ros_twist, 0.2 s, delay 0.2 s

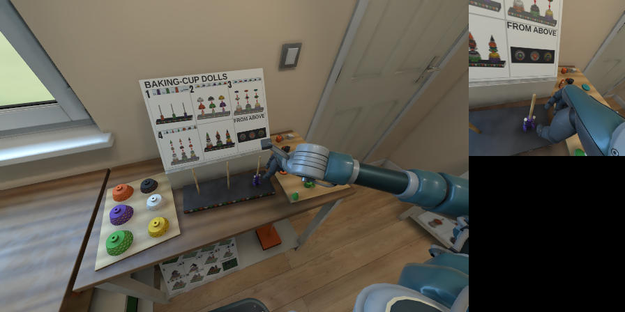R 467 -231 854, 20 32 -93, 85 -52 0, 21, tips 15 22 125, 15 72 126, 6 44 74, -10 40 66, -21 39 60. Base. Head -14 43. Camera 132 -25 1283, 71 -18 -68, -25 -97 0

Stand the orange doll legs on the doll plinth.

twist: {linear: {x: 0.082, y: -0.155, z: 0.051}, angular: {x: -0.01, y: -0.01, z: 0.22}}
gripper: {position: 0.026}
thumb: {thumb_x: 0.000, thumb_y: 0.000, thumb_z: 0.000}
index: {index_x: 0.000, index_y: 0.000, index_z: 0.000}
middle: {middle_x: 0.000, middle_y: 0.000, middle_z: 0.000}
ring: {ring_x: 0.000, ring_y: 0.000, ring_z: 0.000}
little: {little_x: 0.000, little_y: 0.000, little_z: 0.000}
cmd_vel: {linear: {x: 0.000, y: 0.000}, angular: {z: 0.00}}
head: {pan: 0.00, tilt: 0.00}
